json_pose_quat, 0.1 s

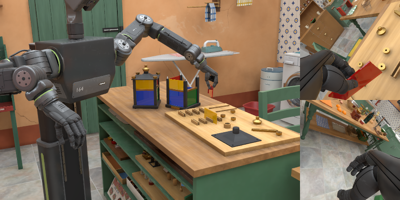R 416 -342 226, 0 0 -100, 94 34 0, 40, tips 13 13 104, 18 66 105, 3 66 106, -10 66 102, -23 68 92. L 299 641 167, -2 -1 -100, -75 -67 2, 0, tips 13 -33 104, 20 -44 106, 5 -45 105, -9 -35 47, -18 -35 43. Base. Camera 1133 -869 572, -61 74 -26, 78 63 -3
{"right": {"position": [0.416, -0.342, 0.226], "rotation": [0.000, 0.573, 0.820, -0.001], "gripper": 0.040, "thumb": [0.013, 0.013, 0.104], "index": [0.018, 0.066, 0.105], "middle": [0.003, 0.066, 0.106], "ring": [-0.010, 0.066, 0.102], "little": [-0.023, 0.068, 0.092]}, "left": {"position": [0.299, 0.641, 0.167], "rotation": [0.008, 0.912, -0.409, -0.008], "gripper": 0.000, "thumb": [0.013, -0.033, 0.104], "index": [0.020, -0.044, 0.106], "middle": [0.005, -0.045, 0.105], "ring": [-0.009, -0.035, 0.047], "little": [-0.018, -0.035, 0.043]}, "base": [0.000, 0.000, 0.000]}

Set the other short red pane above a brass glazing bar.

{"right": {"position": [0.416, -0.342, 0.227], "ring": [-0.010, 0.067, 0.102], "little": [-0.023, 0.067, 0.092]}, "left": {"position": [0.243, 0.681, 0.211], "rotation": [-0.003, 0.850, -0.526, -0.006], "thumb": [0.014, -0.045, 0.100], "index": [0.018, -0.038, 0.103], "middle": [0.005, -0.039, 0.102], "little": [-0.018, -0.034, 0.044]}}
